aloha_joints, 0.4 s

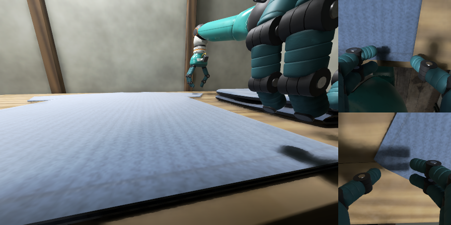R joints 114 64 -57 40 80 -101 -76, 670 -437 871, 3 -1 -100, 22 97 0, 37, tips 0 -27 144, 12 27 145, -12 27 145. L joints 156 8 -80 100 -63 75 19, 204 -193 872, 0 0 -100, -22 -98 0, 43, tips 0 29 145, 12 -30 146, -12 -30 146. Torso joints 312. Base. Head -25 15. Camera 171 -39 882, 88 -41 -26, -42 -91 0
[2.718, 0.134, -1.391, 1.744, -1.106, 1.308, 0.336, 0.34, 0.000, 0.029, 0.145, 0.012, -0.030, 0.146, -0.012, -0.030, 0.146, 1.981, 1.126, -1.001, 0.706, 1.397, -1.768, -1.324, 0.29, 0.000, -0.027, 0.144, 0.012, 0.027, 0.145, -0.012, 0.027, 0.145, 0.312, 0.000, 0.000, 0.000, -0.437, 0.260]

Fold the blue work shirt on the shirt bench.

[2.663, 0.102, -1.380, 1.741, -1.166, 1.344, 0.357, 0.36, 0.000, 0.032, 0.146, 0.012, -0.031, 0.147, -0.012, -0.031, 0.147, 1.932, 1.150, -0.981, 0.762, 1.426, -1.756, -1.298, 0.36, 0.000, -0.032, 0.145, 0.012, 0.030, 0.147, -0.012, 0.030, 0.147, 0.311, 0.000, 0.000, 0.000, -0.436, 0.261]
